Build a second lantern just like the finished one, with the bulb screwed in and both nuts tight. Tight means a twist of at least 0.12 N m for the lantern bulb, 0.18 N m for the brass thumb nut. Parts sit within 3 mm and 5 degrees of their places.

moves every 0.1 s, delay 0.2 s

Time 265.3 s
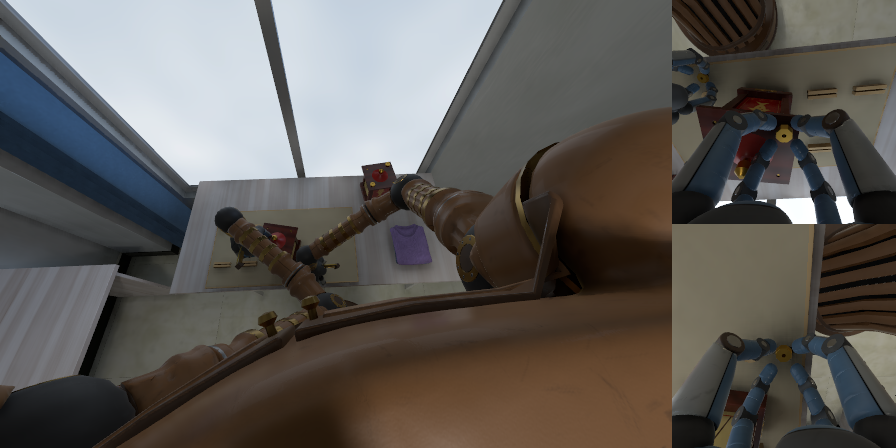C564 R474772309500600500431500427037t500472678i529500679m499528679r472501679e555647341 L418731327501600501431502427036t500528679i528500679m500472679r472500679e496657257

L500500499500452500500
L500499499499452500500
L500499499499452500500
L500499500499451501500
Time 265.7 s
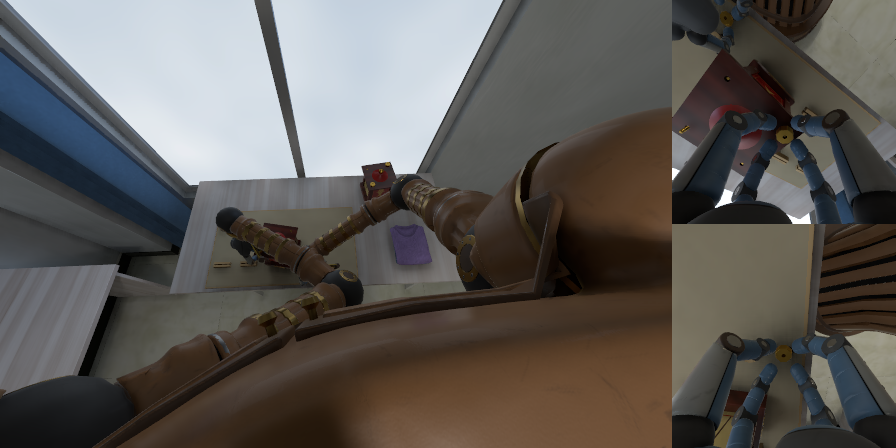C564 R474772310500600500431500427037t500472678i529500679m499528679r472501679e555647341 L419731327501600501497501400036t500528679i528500679m500472679r472500679e504644270

L500498500500451501500e505465533
L500498499500452500500
L499499499500452500500
L499499499499452500500
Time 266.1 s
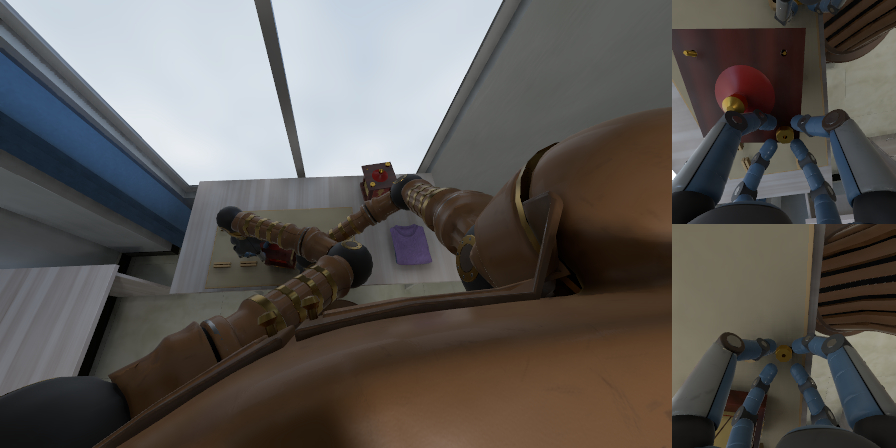C564 R474772309500600500431500427037t500472678i529500679m499528679r472501679e556647341 L419731327501600501573500431036t500528679i528500679m500472679r472500679e508626287

L499499499499453500500
L499500499500454500500e492469527
L500500498500455500500
L500499498499456500500
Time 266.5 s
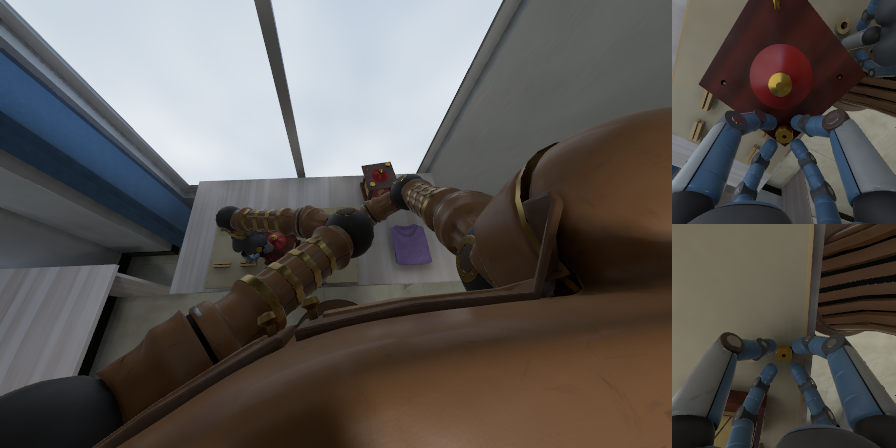C564 R474772309500600500431500427037t500472678i529500679m499528679r472501679e556647341 L418731327501600501599499488036t500528679i528500679m500472679r472500679e507615296

L500498499499457500500
L499499499500458500500
L499500499500459500500
L499499499499462500500e488485513
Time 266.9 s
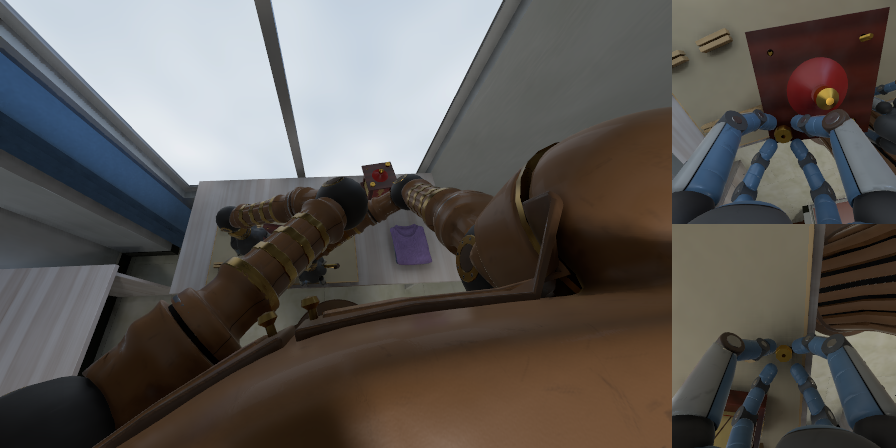C564 R474772309500600500431500427037t500472678i529500679m499528679r472501679e556647341 L419731327501600500584499554036t500528679i528500679m500472679r472500679e502603306

L499499499500464500500e497497503
L500499498500465500500e499499501
L500499498500467500500e500503499
L499500499500474500500e499502500
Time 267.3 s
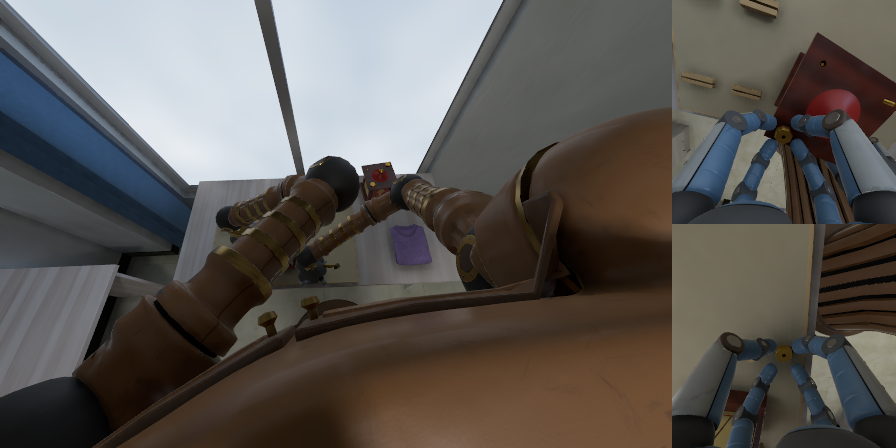C564 R474772309500600500431500427037t500472678i529500679m499528679r472501679e556647341 L418731327500600500533500595036t500528679i528500679m500472679r472500679e499596311

L499502499500481500500
L499502499500489500500
hold
hold
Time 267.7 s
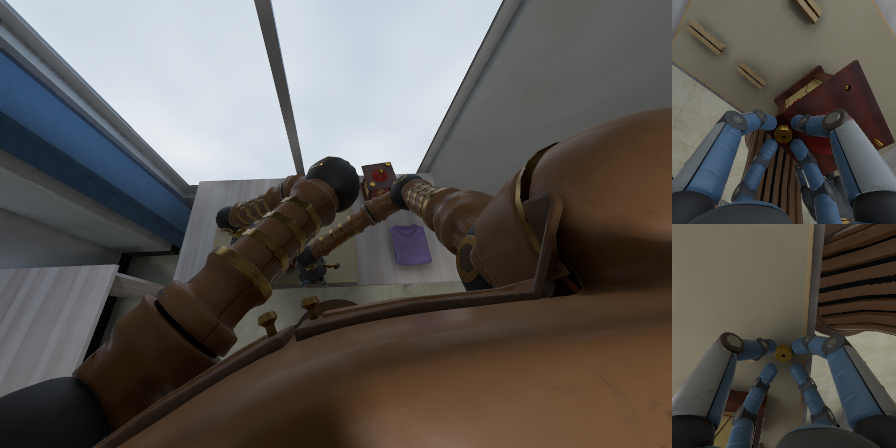C564 R474772309500600500431500427037t500472678i529500679m499528679r472501679e555647341 L418732327500600500497500600036t500528679i528500679m500472679r472500679e498596312

hold
Lt500495500i495500500m500504500r505500500
Lt500490500i489500500m500510500r510500500
Lt500497499i496500499m500504499r504500499
Lt500499500i498500500m500501500r502500500
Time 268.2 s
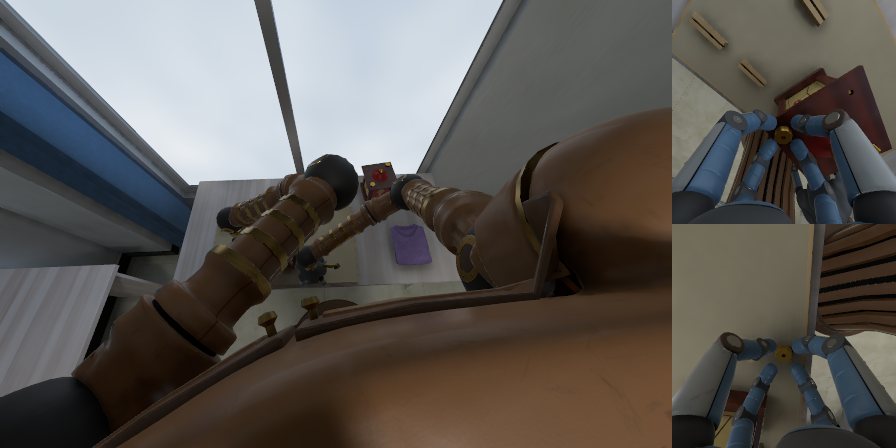C564 R474772309500600500431500427037t500472678i529500679m499528679r472501679e556647341 L418732327500600500496500600032t500525679i526500679m500474679r474500679e498596312

Lt500498499i496500498m500503498r503500498
Lt500492498i489500496m500511496r511500496
Lt500488495i483500492m500517492r517500492
Lt500488494i481500490m500519490r519500490
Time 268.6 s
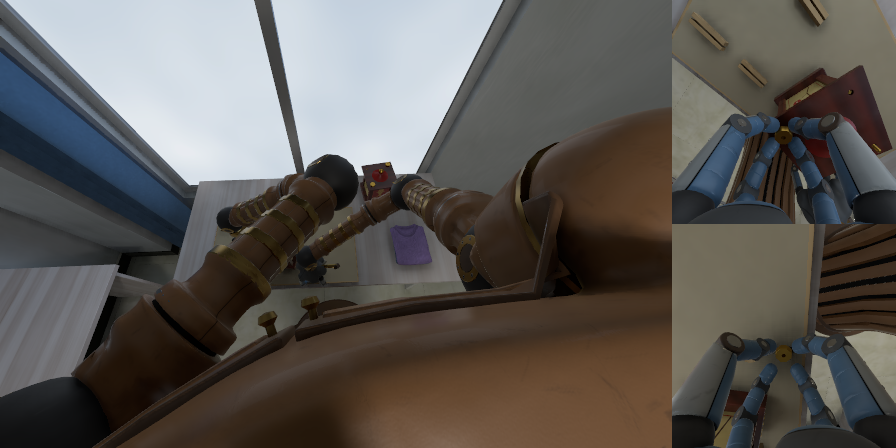C564 R474772309500600500431500427037t500472678i529500679m499528679r472501679e556647341 L418732327500600500496500600024t500521679i521500679m500477679r478500679e498596312

L499500498
hold
L499500499
L499501499m500517491
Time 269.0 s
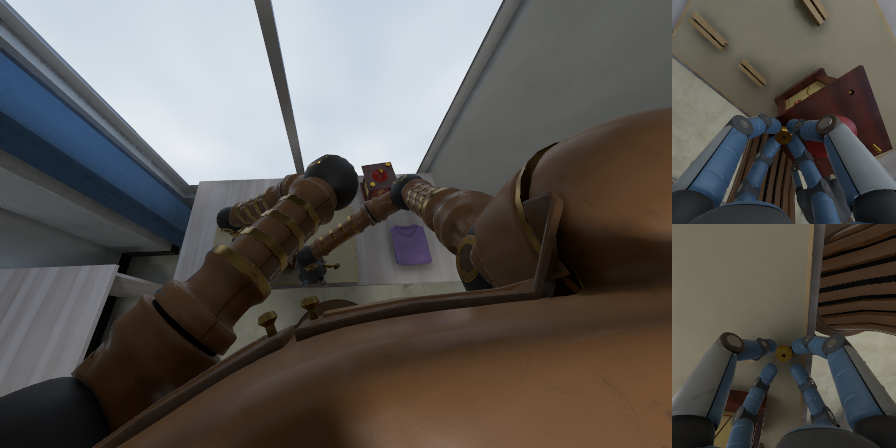C564 R474772309500600500431500427037t500472678i529500679m499528679r472501679e556647341 L418732327500600500496500600020t500519678i519500679m500479678r480500679e498596312

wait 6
L499500499500501500500
L499501499500505500500
L499501499500510500500
L499500499500515500500
